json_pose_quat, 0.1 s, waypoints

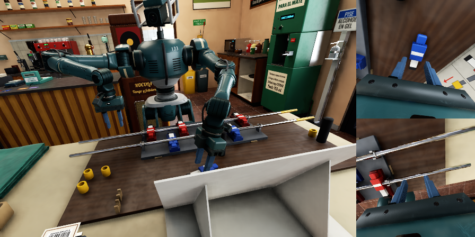R 369 -270 126, 0 0 -100, 0 -100 0, 43. L 631 47 45, 6 -27 -96, 97 22 0, 46. Base. Camera 1057 -83 438, -90 13 -43, 17 98 -7
{"right": {"position": [0.369, -0.270, 0.126], "rotation": [0.001, 1.000, 0.000, 0.000], "gripper": 0.043}, "left": {"position": [0.631, 0.047, 0.045], "rotation": [0.110, 0.617, 0.774, -0.089], "gripper": 0.046}, "base": [0.000, 0.000, 0.000]}

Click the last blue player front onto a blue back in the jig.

{"right": {"rotation": [-0.001, 1.000, -0.004, 0.000], "gripper": 0.044}, "left": {"position": [0.631, 0.047, 0.034]}}
